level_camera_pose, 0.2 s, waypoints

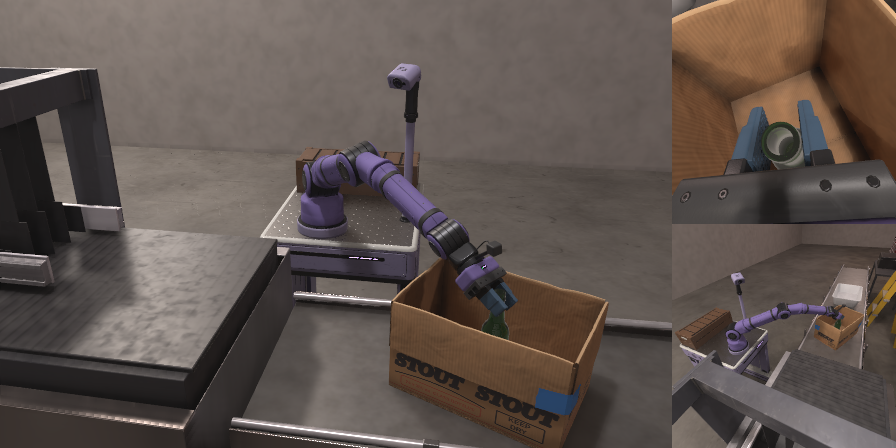R 356 656 1036, 55 53 -64, -76 1 -65, 28. Camera 654, 0 41 91, 100 1 0
R589664509555553436424501435028

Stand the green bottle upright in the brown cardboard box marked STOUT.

R589665509555553436424501435001
